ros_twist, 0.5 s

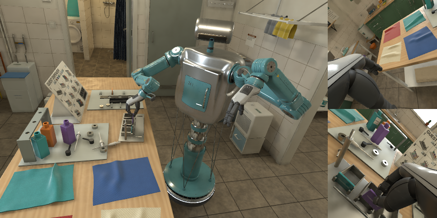R 487 -174 92, 2 0 -100, 80 -60 2, 0, tips 16 38 124, 21 52 125, 3 51 125. L 410 393 332, 0 0 -100, -100 0 0, 96, tips 15 12 123, 21 -106 124, 4 -106 125. Base. Camera 1119 664 740, -64 -59 -49, -71 70 8

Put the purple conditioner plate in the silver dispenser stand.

right_twist: {linear: {x: 0.002, y: 0.000, z: -0.023}, angular: {x: -0.01, y: -0.05, z: 0.07}}
right_gripper: {position: 0.000}
right_thumb: {thumb_x: 0.000, thumb_y: 0.000, thumb_z: 0.000}
right_index: {index_x: 0.000, index_y: 0.000, index_z: 0.000}
right_middle: {middle_x: 0.000, middle_y: 0.000, middle_z: 0.000}
left_twist: {linear: {x: 0.000, y: 0.000, z: 0.000}, angular: {x: 0.00, y: 0.00, z: 0.00}}
left_gripper: {position: 0.096}
left_thumb: {thumb_x: 0.000, thumb_y: 0.000, thumb_z: 0.000}
left_index: {index_x: 0.000, index_y: 0.000, index_z: 0.000}
left_middle: {middle_x: 0.000, middle_y: 0.000, middle_z: 0.000}
cmd_vel: {linear: {x: 0.000, y: 0.000}, angular: {z: 0.000}}
